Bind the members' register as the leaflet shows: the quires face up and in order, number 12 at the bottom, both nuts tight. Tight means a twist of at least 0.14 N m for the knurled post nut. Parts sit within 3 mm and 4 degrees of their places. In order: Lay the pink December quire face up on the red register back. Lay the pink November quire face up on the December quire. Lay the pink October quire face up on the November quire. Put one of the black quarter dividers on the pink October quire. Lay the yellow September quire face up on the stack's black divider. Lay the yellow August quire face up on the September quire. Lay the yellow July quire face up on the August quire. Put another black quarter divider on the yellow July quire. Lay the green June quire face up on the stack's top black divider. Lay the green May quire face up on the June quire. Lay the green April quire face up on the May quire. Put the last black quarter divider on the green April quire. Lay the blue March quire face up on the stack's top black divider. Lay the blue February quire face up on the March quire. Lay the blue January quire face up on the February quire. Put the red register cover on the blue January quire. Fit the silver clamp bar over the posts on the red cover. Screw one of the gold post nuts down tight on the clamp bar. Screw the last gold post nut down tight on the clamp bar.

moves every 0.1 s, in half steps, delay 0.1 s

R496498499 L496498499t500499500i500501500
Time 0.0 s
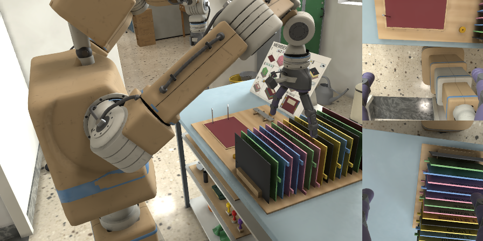C527 R566598423500600500460500592126t500426646i500574647e528527384 L514591521500600500540500408126t500575646i500426647e460520524

L496496499t500488500i500512500
L496494499i500512500
L497494497t500490500i500511500
Lt500493500i500511500
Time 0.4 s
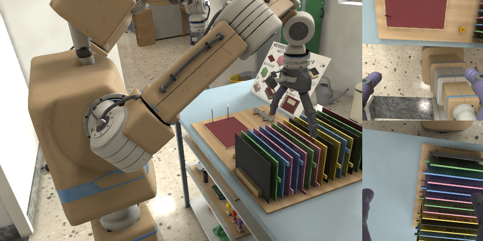C527 R566598423500600500460500592126t500426646i500574647e528527384 L514590521500600500540500408110t500563646i500437647e460520524

L497496497500502500500t500494500i500511500
Lt500495500i500511500
L496498499t500494500i500511500
Lt500493500i500511500
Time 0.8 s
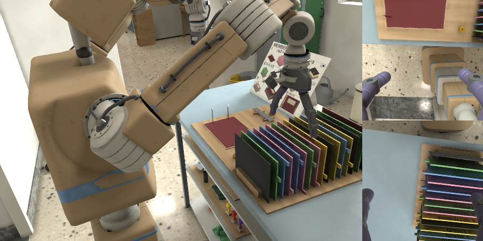C527 R566598423500600500460500592126t500426646i500574647e528527384 L514590521500600500540500408089t500556646i500450647e460520524

Lt500492500i500511500
R497490497e500496506 L497490500t500492500i500512500e504492493
R496476496e500482506 L497476500t500492500i500512500e504478493
R496460496e499466507 L497460497t500492500i500512500e504464493
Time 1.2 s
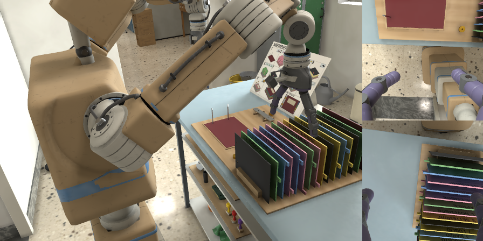C527 R566597423500600500460500592126t500426646i500574647e528527384 L514588521500600500540500408066t500546647i500464647e459519524

R496450499e498460511 L496450496t500492500i500512500e505458491
R496440499e493454516 L497440497t500489500i500513500e505454489
R496446499e496456513 L496446499t500488500i500513500e507456490
R496452499e499460510 L496452499t500487499i500512499e505458494
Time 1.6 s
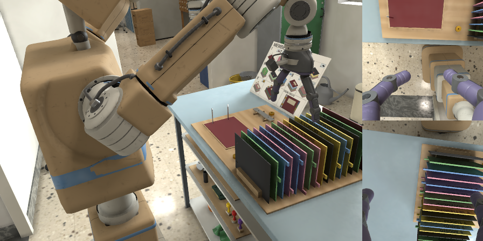C527 R566586423500600500460500592126t500426646i500574647e527518384 L514578521500600500539500408040t500534647i500478647e459510522

R496456499e500462508 L496456499t500487499i500506499e507462496
R496454499e499460507 L499454499t500487500i500505500e507462496
R497458497e500460506 L497458497t500488500e507462498
R497468497e506466503 L496468499t500498499i500507498e506466505
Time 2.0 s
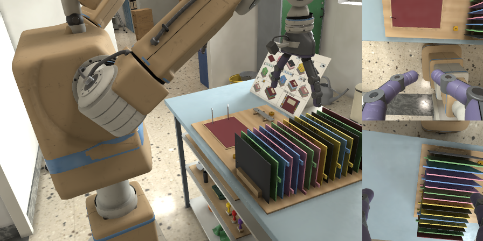C527 R566576423500600500460500592126t500426646i500574647e527505385 L514567521500600500540500408012t500516646i500487647e459498522

L496482499t500498500i500501500
Lt500494498i500508497
R494500497 Lt500486495i500516492
Lt500499501i500497501
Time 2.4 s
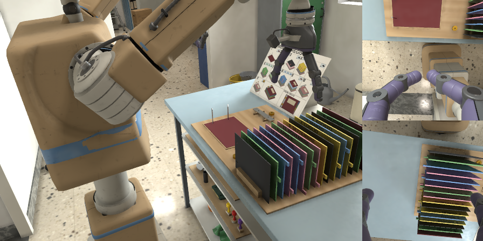C527 R567574423500600500460500592126t500426646i500574647e528503384 L514565521500600500539500408001t500511645i500493645e460495523

Lt500503502i500493503
hold
B499502498
B497505492
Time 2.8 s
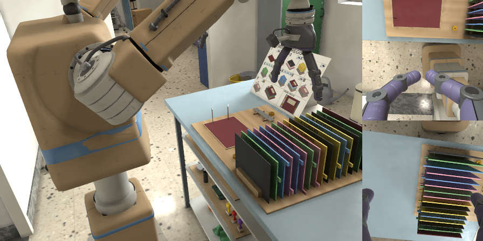C527 R566574423500600500460500592126t500426646i500574647e527503384 L514565521500600500539500408006t500512646i500490647e459495523

B495509485
B492513479
B490517472
B488521465
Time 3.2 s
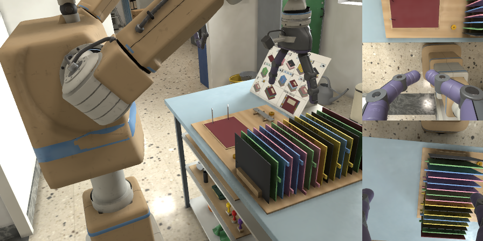C527 R562574419500600500464500593126t500426646i500574647e523503383 L515565520500600500535500406006t500512646i500489647e460495525

B486525459
B484529453
B482533447
B480537442
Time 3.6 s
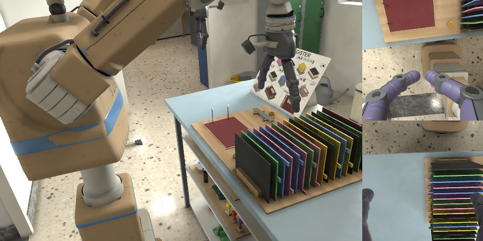C527 R551574411500600500477500597126t500426646i500574647e508503381 L517565517500600500523500403006t500512646i500489647e462495528

B479539438
B478542433
B476544430
B474548424
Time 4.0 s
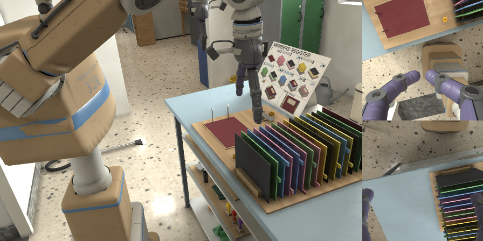C527 R531574403500600500495500600126t500426646i500574647e485503381 L517565513500600500504500400006t500512646i500489647e466495534

B475549423
B473553417
B473554415
B473554415
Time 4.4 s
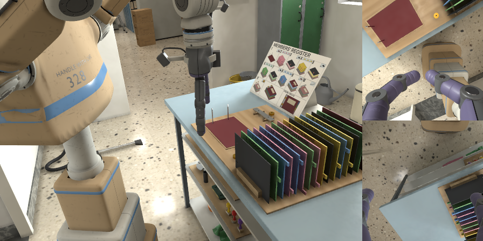C527 R505574398500600500519500598126t500426646i500574647e455503387 L517565508500600500481500402006t500512646i500489647e473495540

B472555413
B472555413
B472556413
B472556413
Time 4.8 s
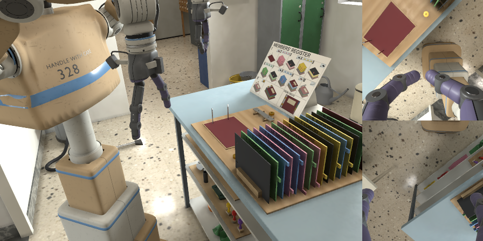C527 R477574399500600500543500590126t500426646i500574647e426503401 L516565502500600500457500410006t500512646i500489647e481495545

B472554414
B472553415
B473553416
B474551421
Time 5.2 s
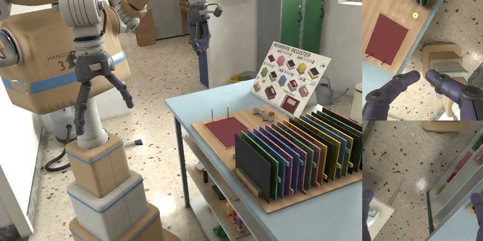C527 R450574407500600500564500577126t500426646i500574647e400503422 L514565497500600500435500424006t500512646i500489647e490495547

B474550423
B476546427
B477544430
B478541435
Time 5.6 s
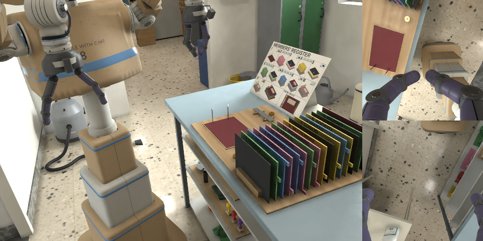C527 R428574420500600500580500561126t500426646i500574647e383503446 L511565494500600500420500440006t500512646i500489647e499495547

B479539438
B482535444
B483532450
B485527456
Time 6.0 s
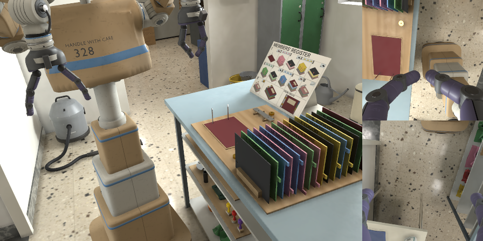C527 R414574433500600500589500546126t500426646i500574647e373503467 L508565491500600500411500455006t500512646i500489647e506495546

B487524462
L496498502 B489520468
B491516474
B493512481
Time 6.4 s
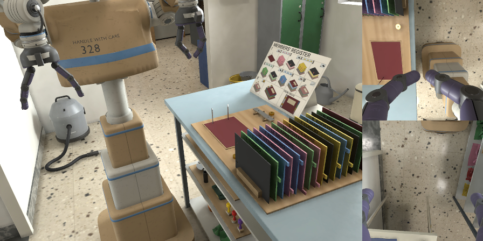C527 R406574442500600500593500536126t500426646i500574647e370503482 L506565490500600500406500465006t500512646i500489647e510495545

B495507488
hold
hold
hold
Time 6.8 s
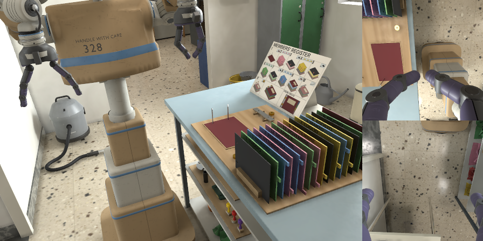C527 R404574445500600500594500533126t500426646i500574647e368503487 L506565490500600500405500468006t500512646i500489647e512495544

hold
hold
hold
L499502504
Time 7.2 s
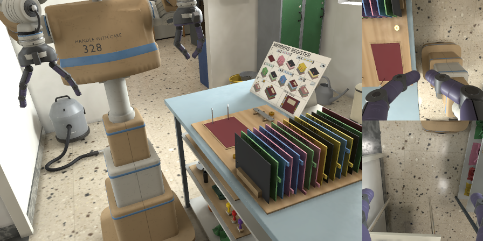C527 R404574445500600500594500533126t500426646i500574647e368503487 L506565490500600500405500468006t500512646i500489647e512495544

L496510502500500503500
L493522499500500506500
L490536496502500507500
L488548492500500508500
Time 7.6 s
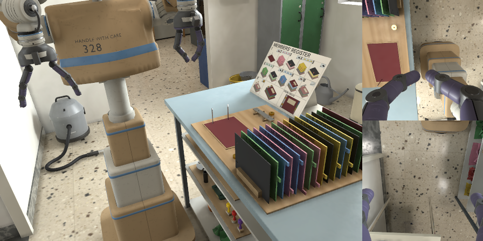C527 R404574445500600500594500533126t500426646i500574647e368503487 L505569489497600501405498468006t500512646i500489647e513497544

L483560489499498513500
L477570489498496517500e539562479
L473578491496492521500e546574480
L471584490495488523500e549582486
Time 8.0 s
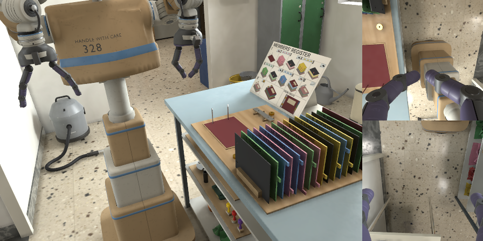C527 R404574445500600500594500533126t500426646i500574647e368503487 L500585486485599500407486465006t500512646i500489647e522510539

L467588488494484527500e549588491
L467584488492478529500e550594500
L469584490491470530500e553604511
L474584490491462530500e552610521
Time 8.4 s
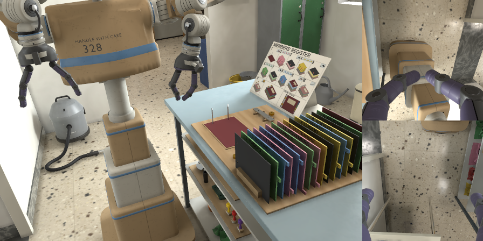C527 R404574445500600500594500533126t500426646i500574647e368503487 L494601483469595494416470454006t500512646i500489647e530523539

L484578488491454530500e546608532
L498572490493446531500e545608548
L514568494493438531500e545604564
L531564496495430531500e538600574
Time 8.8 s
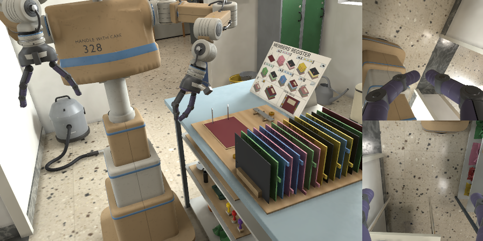C527 R404574445500600500594500533126t500426646i500574647e368503487 L491618480455586476445452432007t500512646i500489647e540546546

L544558503501422531500e530594583
L557554512504416534500e524584591
L567548519505412535500e520568596
L573542527508410538500e514554596
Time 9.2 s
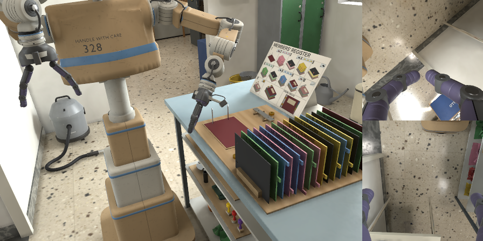C527 R404574445500600500594500533126t500426646i500574647e368503487 L502630480457576451502447415007t500512646i500489647e547565563

L578534534510410539500e510542594
L586528542508412538500e507528595
L591520549505414535500e506514590
L592512554504418531500e504502583
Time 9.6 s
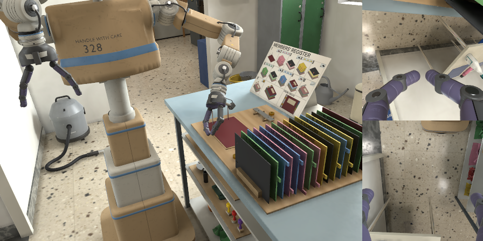C527 R404574445500600500594500533126t500426646i500574647e368503487 L520637487475571434566462435007t500512646i500489647e550573583

L590506557501424528500e502494573
L582498555499432524500e502486565
L577492553498438523500e502482554
L571486550495442520500e502478548
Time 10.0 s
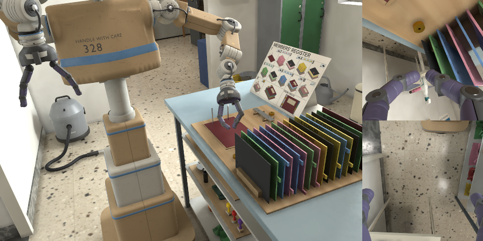C527 R404574445500600500594500533126t500426646i500574647e368503487 L540638498498569427596480479007t500512646i500489647e551572600

L559484545493450516500e501478537
L548482539493456513500e502476530
L541480535493462513500e502478524
L532480527493470510500
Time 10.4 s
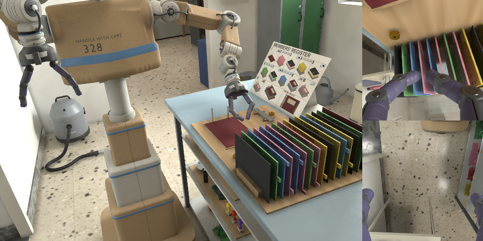C527 R404574445500600500594500533126t500426646i500574647e369503487 L553635507516567427599492515007t500512646i500489647e552566609

L525482520493476507500
L518484516495480506500
L510488512496486504500
L504492507497492503500
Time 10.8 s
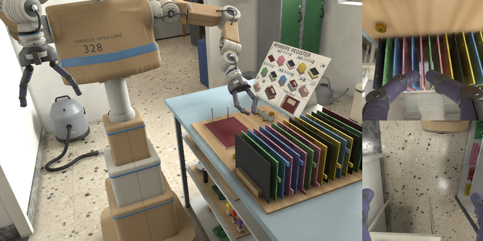C527 R404574445500600500594500533126t500426646i500574647e369503487 L558632511525565428595499531007t500512646i500489647e553560612

L502494504e497506503
hold
hold
hold
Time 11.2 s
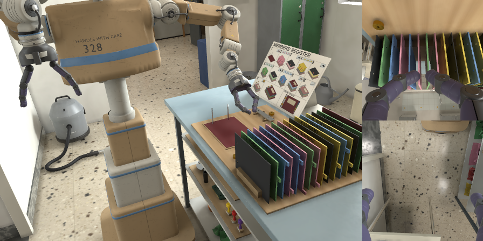C527 R404574445500600500594500533126t500426646i500574647e369503487 L559632511526564428594500534007t500512646i500489647e552560612

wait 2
L496496502
L494494503
L493494504
L496494504
hold
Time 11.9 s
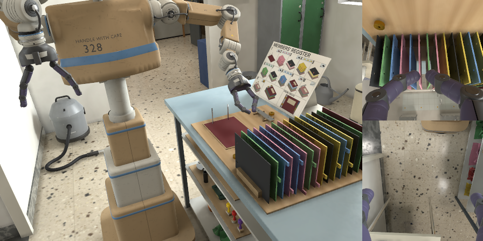C527 R404574445500600500594500533126t500426646i500574647e369503487 L559631512526564428594500533007t500512646i500489647e553560612

hold
L500514489
L502534474
L504552460
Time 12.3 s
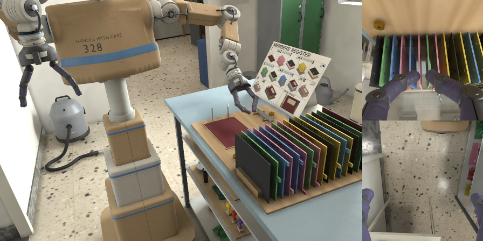C527 R404574445500600500594500533126t500426646i500574647e369503487 L559633511526564428594500533007t500512646i500489647e552562612

L506560453500502500500
L507556446
L511548442
L510530449
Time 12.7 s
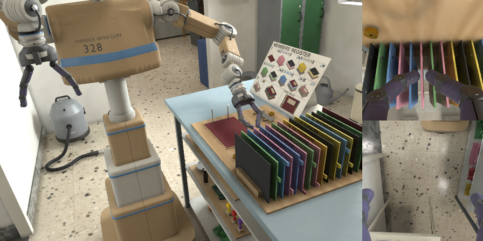C527 R404574445500600500594500533126t500426646i500574647e369503487 L561645501525565428595500533007t500512646i500489647e546580606

L509516459
L505504477499500499500
hold
hold
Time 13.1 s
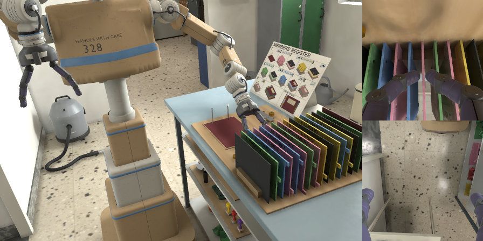C527 R404574445500600500594500533126t500426646i500574647e368503487 L563650492525564427595500532007t500512646i500489647e543586597

hold
L504496490
L508496477
L509494470
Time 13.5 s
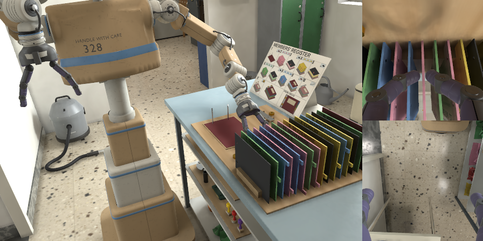C527 R404574445500600500594500533126t500426646i500574647e368503487 L564650491525564427595500532007t500512646i500489647e543587596

L509496473
L508496477
L504496481
L501494484
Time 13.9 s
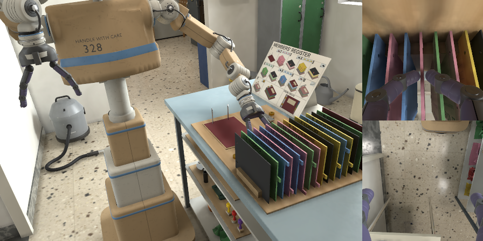C527 R404574445500600500594500533126t500426646i500574647e368503487 L566650485525564427595500532007t500512646i500489647e542588590

L501494487500500500500
Li500498500
L500496497t500502501
L500496500i500497501
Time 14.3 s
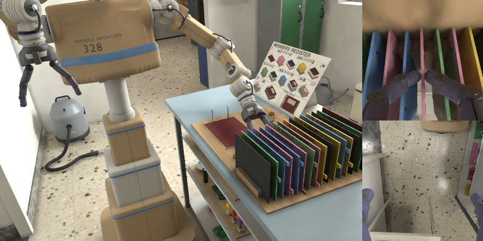C527 R404574445500600500594500533126t500426646i500574647e369503487 L566650483524564427595500532003t500510645i500491646e541588588

Lt500503501i500496501
hold
Lt500504502i500496502
Lt500498501i500501501
Lt500497501i500502501
L499492499t500498500i500504500
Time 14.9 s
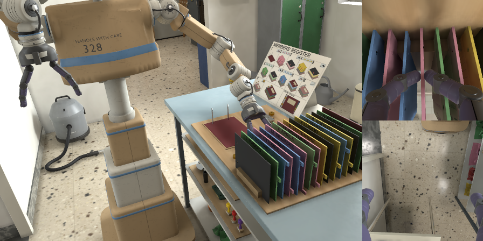C527 R404574445500600500594500533126t500426646i500574647e369503487 L566650483525564427595500532003t500510646i500490646e541588588

L497476500503500500500t500490495i500516492
L496454504t500479487i500531480
L496432510503500500500t500471480i500540469
L493418513504500501500t500472481i500539470
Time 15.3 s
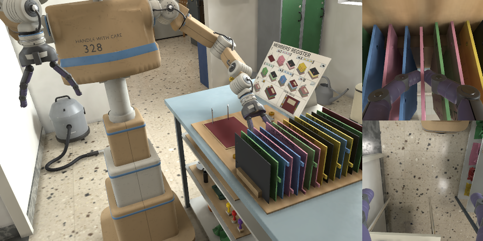C527 R404574445500600500594500533126t500426646i500574647e369503487 L566646483525565428595500532000t500507645i500493646e543587589

L493412513506500503500t500475484i500537474
L495418511506500503500t500473482i500540470
L496426510504500501500
L497440509504500501500t500474483
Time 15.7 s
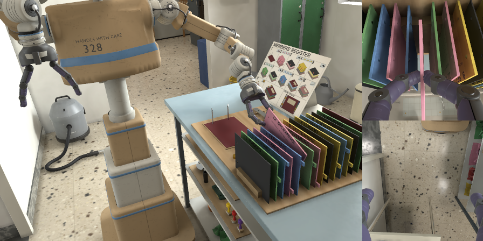C527 R404574445500600500594500533126t500426646i500574647e368503487 L566630485524568431595500533000t500506644i500494645e548579591

L496446507i500536472
L497446509
L495444509
L495444509
